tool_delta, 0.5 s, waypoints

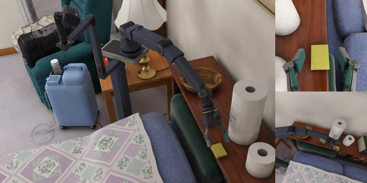R 242 1152 929, 18 69 -70, -97 0 -25, 71. Camera 1211, -7 66 75, 100 10 0

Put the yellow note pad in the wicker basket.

R496495513500502500500
